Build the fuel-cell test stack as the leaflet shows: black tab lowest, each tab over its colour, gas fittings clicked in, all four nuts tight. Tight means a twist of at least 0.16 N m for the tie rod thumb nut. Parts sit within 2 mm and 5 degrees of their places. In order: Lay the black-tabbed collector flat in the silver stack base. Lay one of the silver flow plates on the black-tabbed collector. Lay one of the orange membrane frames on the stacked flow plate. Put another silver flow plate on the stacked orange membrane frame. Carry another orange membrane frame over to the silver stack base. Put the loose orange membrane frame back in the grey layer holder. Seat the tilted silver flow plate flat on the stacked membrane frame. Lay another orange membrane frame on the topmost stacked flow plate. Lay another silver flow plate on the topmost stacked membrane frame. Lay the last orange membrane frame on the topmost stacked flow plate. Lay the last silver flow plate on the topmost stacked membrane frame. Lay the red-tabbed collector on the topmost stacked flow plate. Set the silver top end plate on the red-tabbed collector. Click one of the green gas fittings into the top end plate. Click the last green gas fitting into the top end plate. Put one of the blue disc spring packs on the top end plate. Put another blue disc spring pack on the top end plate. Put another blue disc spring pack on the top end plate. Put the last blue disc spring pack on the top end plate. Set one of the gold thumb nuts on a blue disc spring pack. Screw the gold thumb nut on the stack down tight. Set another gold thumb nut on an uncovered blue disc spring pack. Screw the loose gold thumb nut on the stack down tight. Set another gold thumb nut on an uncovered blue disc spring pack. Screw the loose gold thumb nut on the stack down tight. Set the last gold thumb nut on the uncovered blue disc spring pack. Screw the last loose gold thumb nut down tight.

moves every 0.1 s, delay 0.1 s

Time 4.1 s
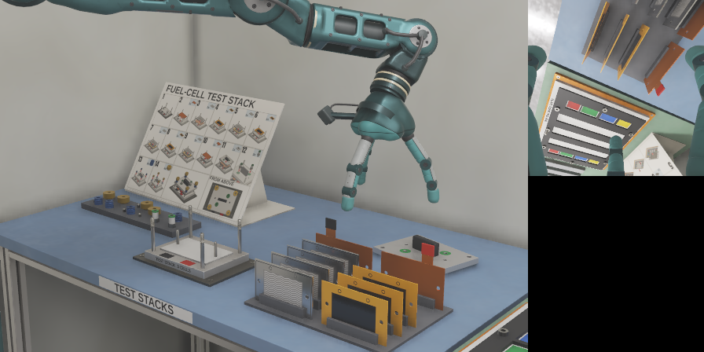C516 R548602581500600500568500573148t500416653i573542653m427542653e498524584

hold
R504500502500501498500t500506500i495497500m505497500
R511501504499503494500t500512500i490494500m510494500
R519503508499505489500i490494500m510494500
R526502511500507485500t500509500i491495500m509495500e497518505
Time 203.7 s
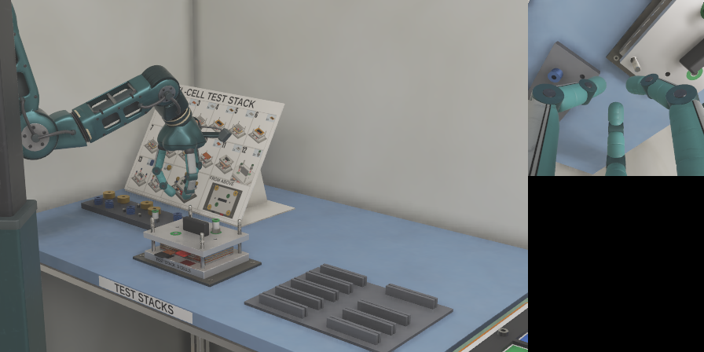C516 R456633685499600499453498412026t500479653i519511652m482511652e391592642

R478500529501482500500
R477501531501482500500
R477504532501482500500
R479516530501482500500
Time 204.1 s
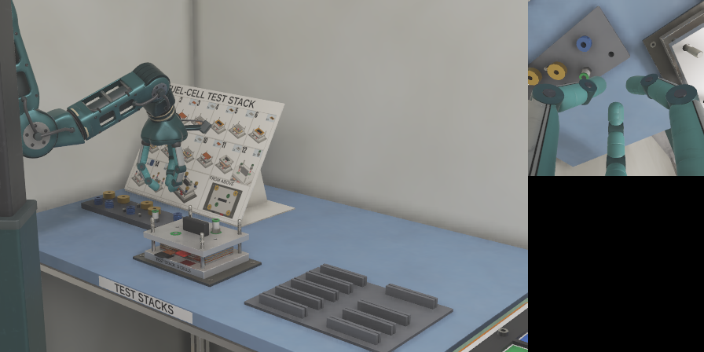C516 R444634700500600499482499402026t500479653i519511652m482511652e389592645

R482527525501484500500
R489530515501490500500
R496526505501495500500
R499515500
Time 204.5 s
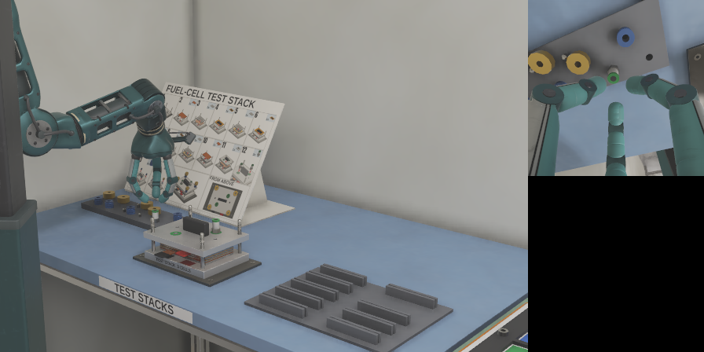C516 R438645707500600500500500400026t500479653i519511652m482511652e389592646

hold
R501500500500500500500
hold
R500500500
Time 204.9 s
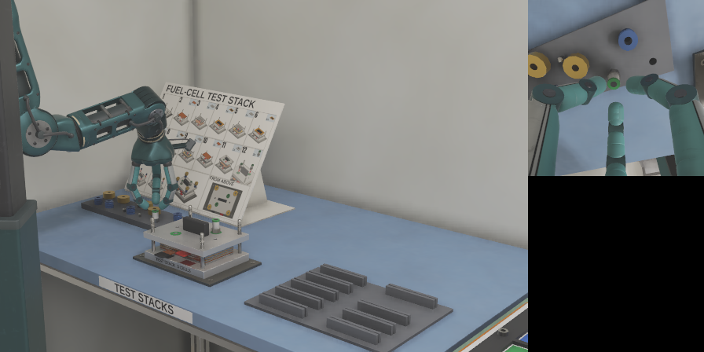C516 R439647707500600500500500400026t500479653i519511652m482511652e389592646

R500501500t500501500i499500500m501500500
R500506500
R500511501
R500513501
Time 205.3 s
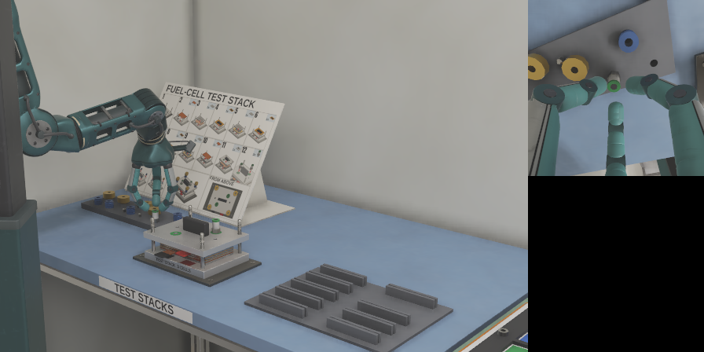C516 R439649707500600500500500400025t500480653i518510652m482510652e389592646

R500512502
R500508501
hold
hold
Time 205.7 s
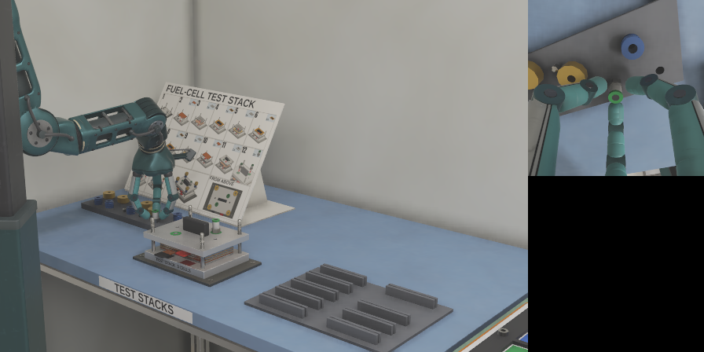C516 R439653707500600500500500400024t500480653i518510652m482510652e389592647

Rt500503500i498499500m502499500
Rt500505500i496498500m504498500
Rt500505500
Rt500505500i496498500m504498500
Rt500505500i496498500m504498500
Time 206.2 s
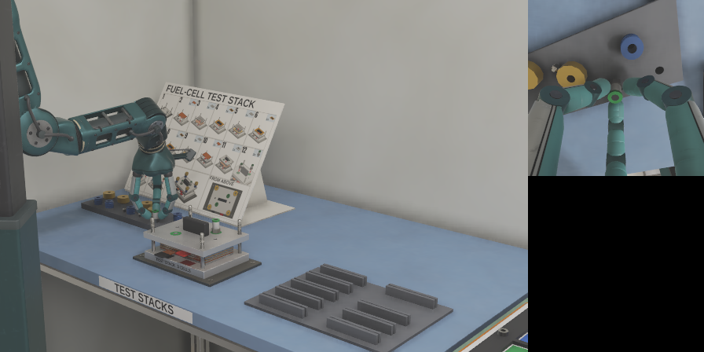C516 R439653707500600500500500400017t500485653i515509652m485509652e389592647

Rt500505500i496498500m504498500
Rt500503500i496497500m504497500
Rt500506497i493496496m507496496
Rt500517489i479488485m521488485
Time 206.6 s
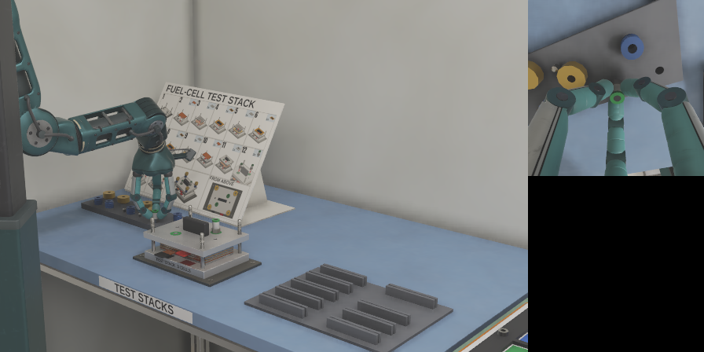C516 R439653707500600500500500400010t500488653i512507653m488507653e389592647

Rt500528481i468481472m532481472
R500498500t500530479i465480468m535480468
R500488500t500529480i466480469m534480469
R500477497
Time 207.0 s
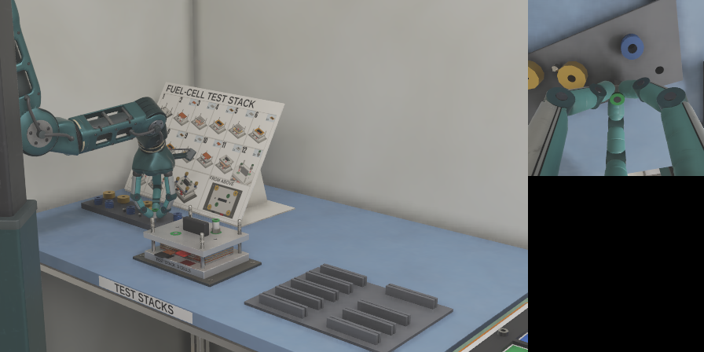C516 R439651707500600500500500400007t500490652i511506651m489506651e389592646

R503468488
R507465476
R511473464
R514484456
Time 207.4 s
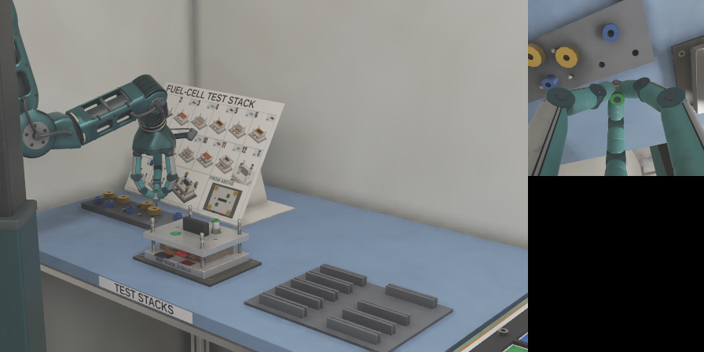C516 R441638700501600500500500400007t500490652i511506651m489506651e388592645

R515493453
R515498452
R515500451
R515500452
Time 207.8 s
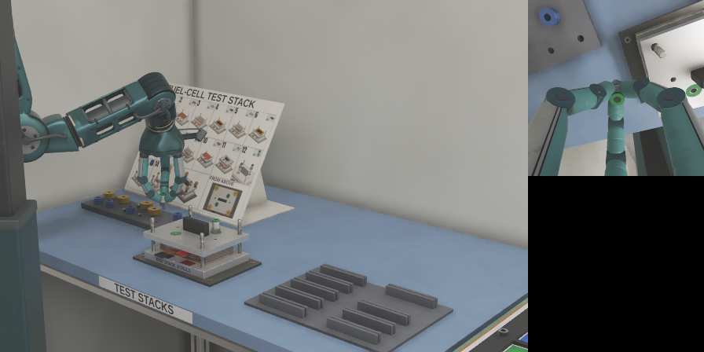C516 R448635679500600501500501400007t500490652i511506651m489506651e388593640

R515500452
R514501454
R511503463
R508504475
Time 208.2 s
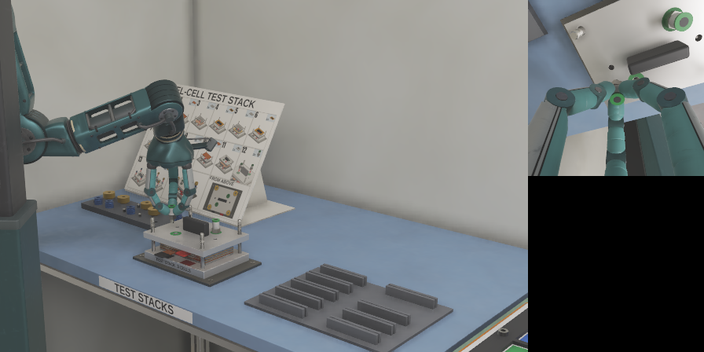C516 R454635659500600501500501400007t500490652i511506651m489506651e390593636

R505503488
hold
R500500500
hold
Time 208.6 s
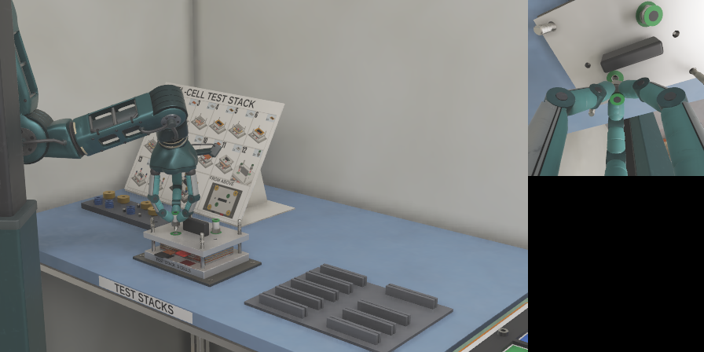C516 R456636654500600500500500400007t500490652i511506651m489506651e392592635

hold
R499502501499497500500
R499504503498495499500
R500504502
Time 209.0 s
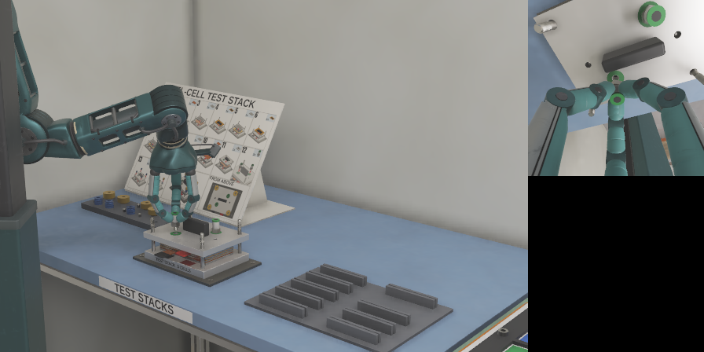C516 R456637655500600499503499400007t500490652i511506651m489506651e392592635

R500504500
R500504500
R500505500
R500506500
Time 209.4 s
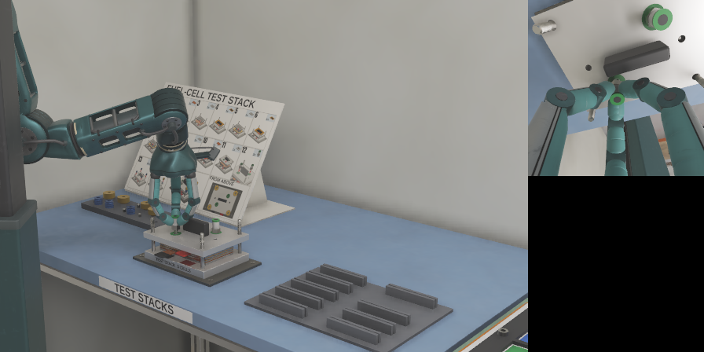C516 R456639655501600498504498400007t500490652i511506651m489506651e391592635

R500506500
hold
hold
hold
R500504500
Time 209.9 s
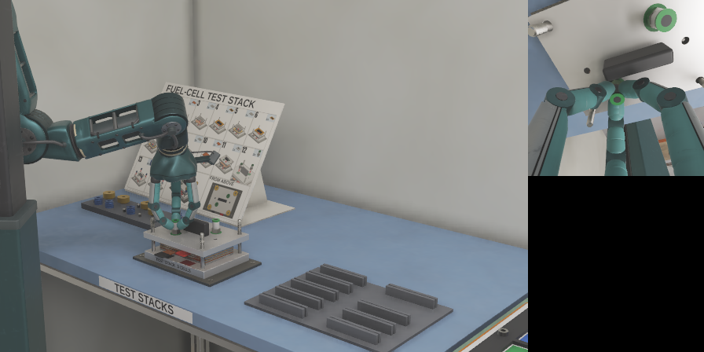C516 R456641655501600498504498400007t500490652i511506651m490506651e391593635

R500509500
R499512500
R500514500
R500515500
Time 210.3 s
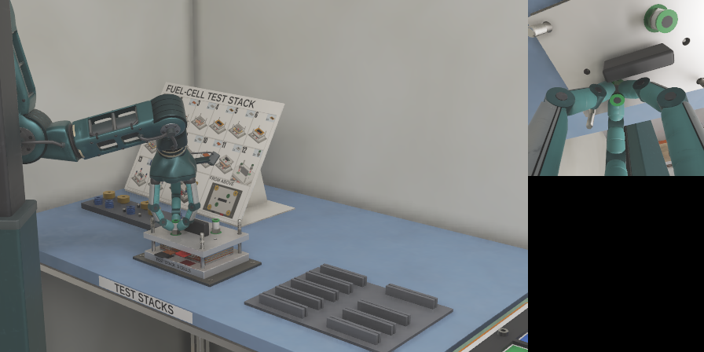C516 R456642655502600498504498400006t500490651i511506651m490506651e391592635

R500513500
R500509500
R500504500
R500500500
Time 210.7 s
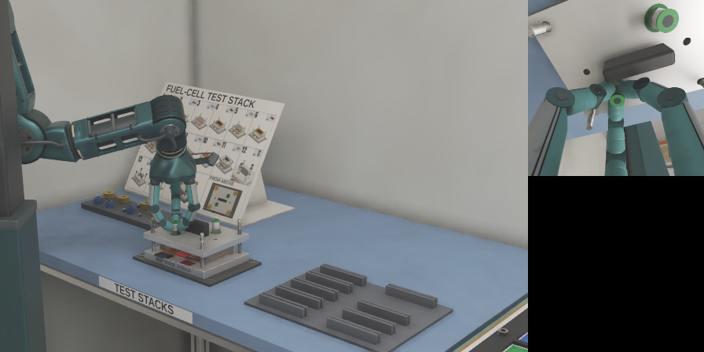C516 R456642655502600499504498400006t500490651i510506651m490506651e391592635

R500497500
R500496500
hold
hold
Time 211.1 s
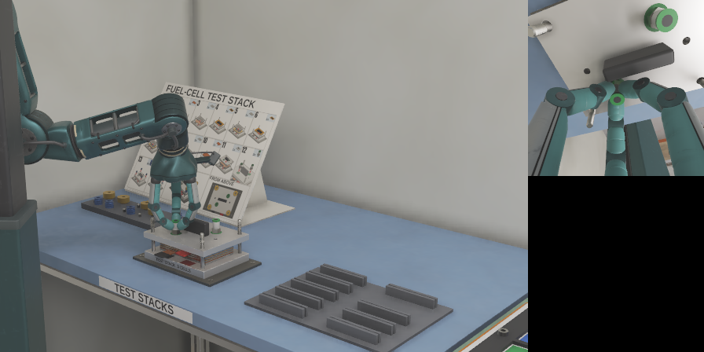C516 R456641655501600498504498400007t500490651i511506651m490506651e391593635

hold
R499500500
R499501500t500522486i473484479m527484479
Rt500508496i490494494m510494494
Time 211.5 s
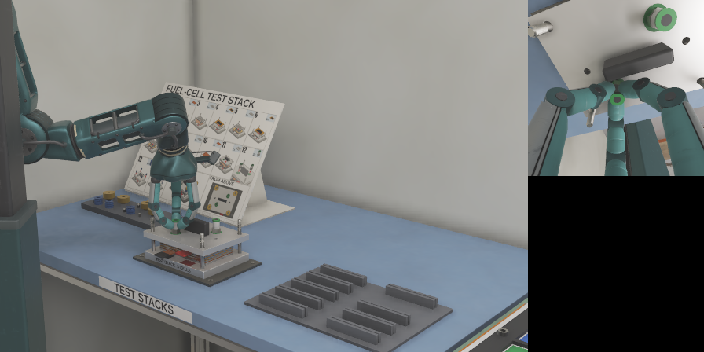C516 R456641655501600498504498400007t500490651i511506651m490506651e391593635

R500500500t500499500i501500500m500500501
Rt500499500m499500500
Rt500498500i501501500m499501500
Rt500498499i501501499m499501499
Rt500495500i504502500m496502500
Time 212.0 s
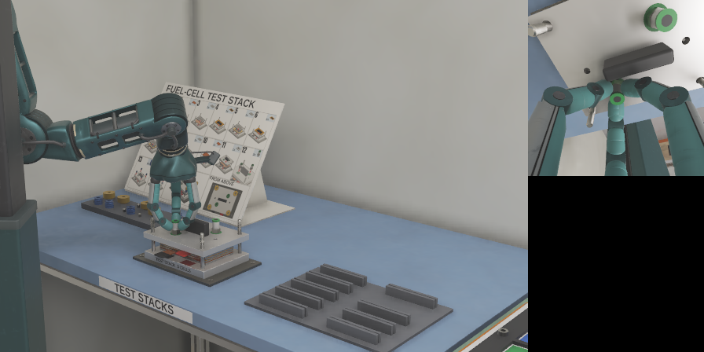C516 R456641655501600498504498400012t500487652i513507652m487507652e391592635

Rt500494500i505503500m495503500
Ri504502501m495503501
Rm498501501
R500499500
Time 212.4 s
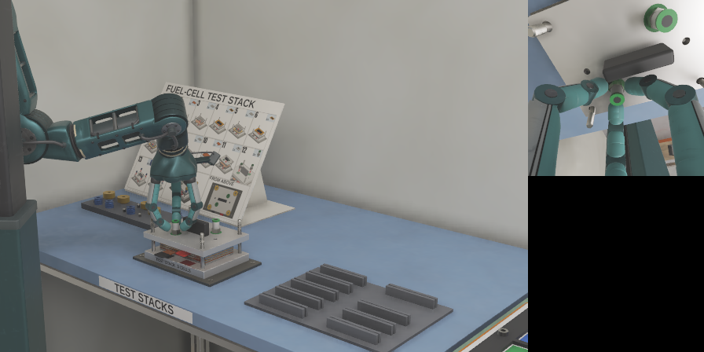C516 R456641655501600498504498400023t500481652i517510652m483510652e391593635

R500494500
R500487501t500496501i503502501m497502500
R500483503
R499482509i503502500
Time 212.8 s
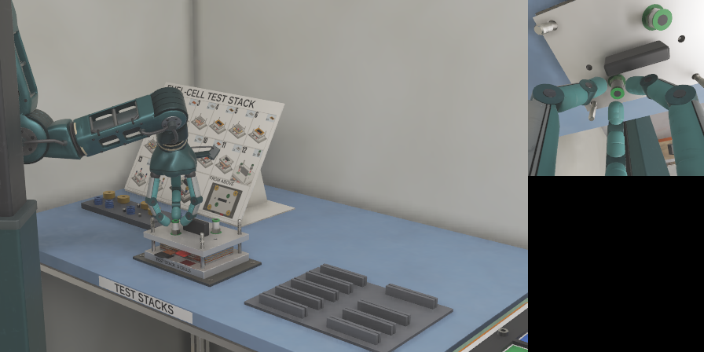C516 R456636656501600498504498400028t500478653i519511653m481511653e392592635

R498487527500499501500t500498500
R497494544
R496498552500499500500
R496500554501499500500
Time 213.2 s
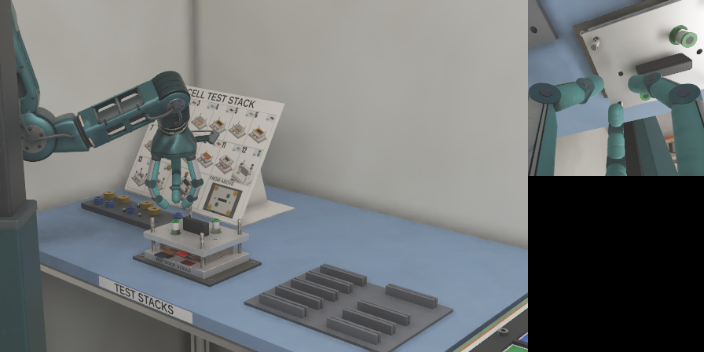C516 R455633669500600498505498400031t500476653i521512652m479512653e393592638

R496500554
R496500554502499500500
R495502553
R496506551501499500500
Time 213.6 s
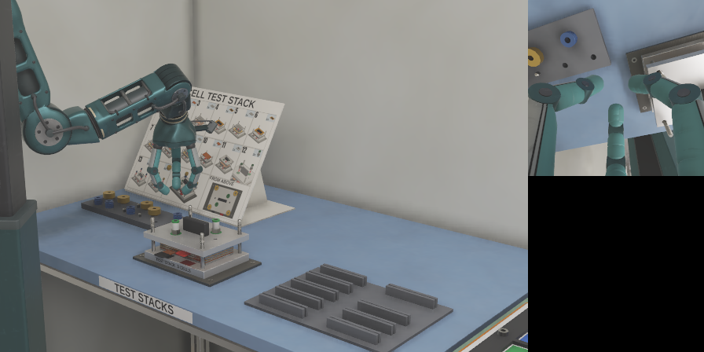C516 R452633693500600499507499400032t500476653i521512652m479512653e396591645

R497520542501499500500
R497534531502499500500
R498536516
R500529504
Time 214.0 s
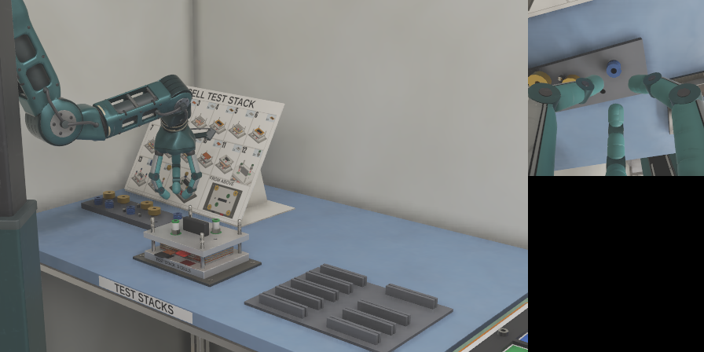C516 R450643710499600499508499400032t500476653i521512652m479512653e399588653

R501516499
hold
hold
hold
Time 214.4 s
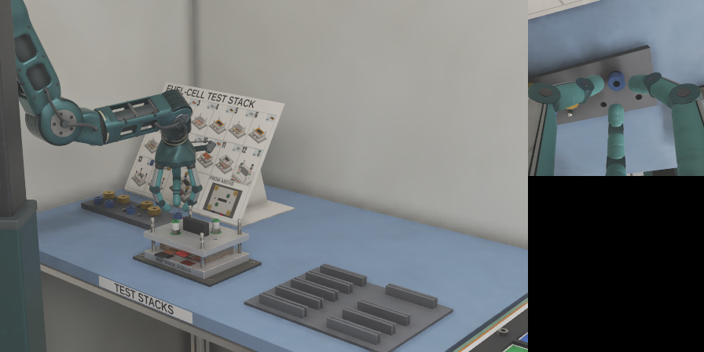C516 R451649710500600500508500400032t500476653i521512652m479512653e399588653

R501507500t500501500i499500500m501499500
R501513500
R501514499
R501512499
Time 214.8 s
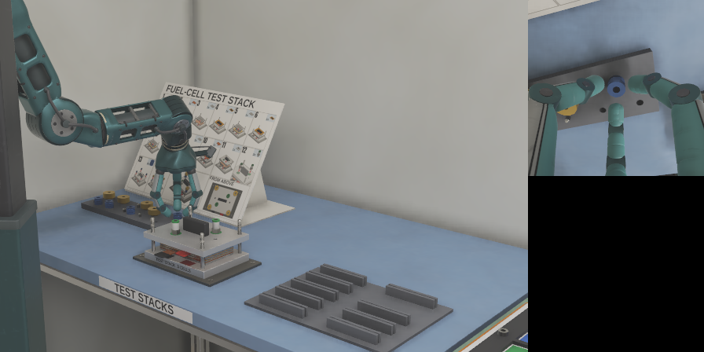C516 R451653710500600500508500400030t500477653i520512652m480512653e400588653

R500507499
R500502500
hold
Rt500503500i498499500m503498500
Rt500505500i496498500m505497500
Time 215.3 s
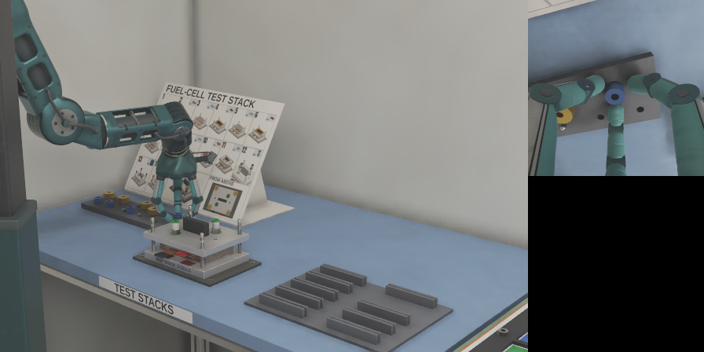C516 R451655710500600500508500400029t500477653i520512652m480511653e400588653

Rt500505500
Rt500505500i496498500m505497500
Rt500505500i496498500m505497500
Rt500505500i496498500m505497500
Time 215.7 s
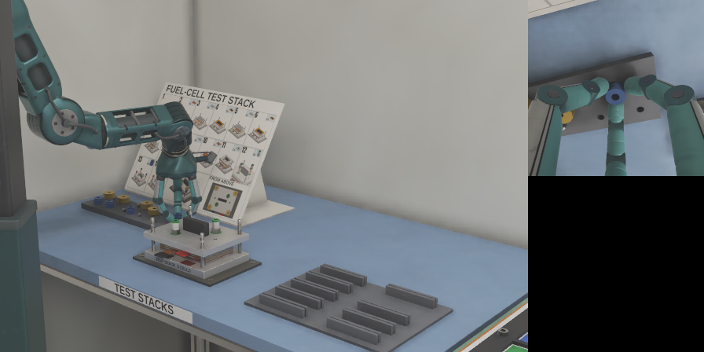C516 R451655710500600500508500400018t500483653i516509652m486508653e400588653

Rt500500499i496497500m500500499
Rt500505498i495497498m506497497
Rt500511494i488493493m513492492
Rt500515493i484491490m518489489
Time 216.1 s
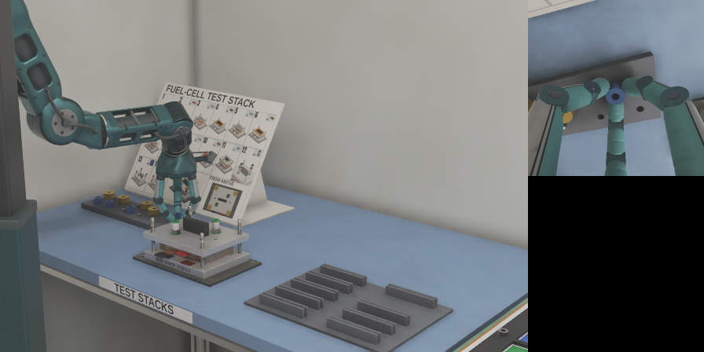C516 R451655710500600500508500400016t500484653i514508653m486508653e400588653

R500498500t500512495i488493493m515491492
R500487500m514492492
R501475499
R504463493t500512494
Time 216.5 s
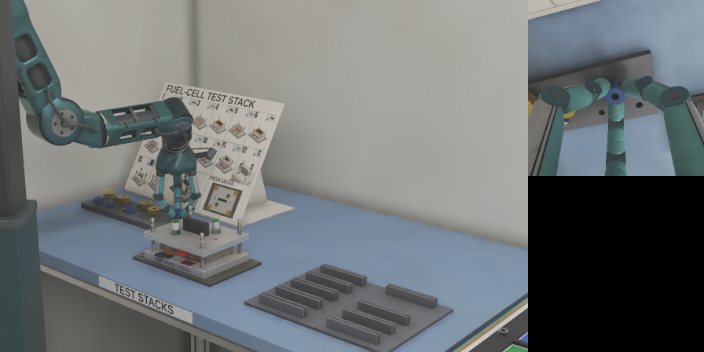C516 R451651710500600500508500400014t500484653i513508652m487507652e400588653

R510458484t500513493i487492492m514491491
R517464473t500514492i485491491m516490490
R523474464t500516492i484490490m518489489
R527486459m518489489
